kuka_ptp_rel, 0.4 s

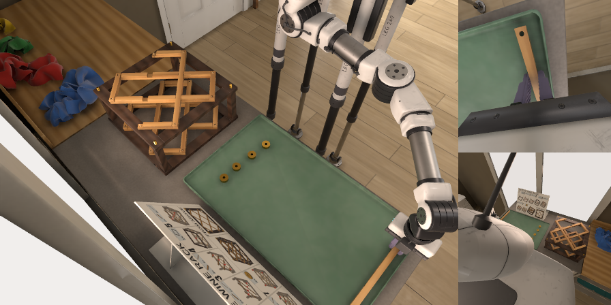R joints -87 91 102 45 81 83 -137, 533 625 20, 0 0 -100, -1 100 0, 15. Torso joints 686. Base. Camera 1024 527 934, -35 -41 -84, -72 70 -4

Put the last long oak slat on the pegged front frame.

PTP_REL {A1 0.05, A2 2.75, A3 -1.08, A4 -0.31, A5 -1.18, A6 2.79, A7 0.33}
GRIP(0.0)
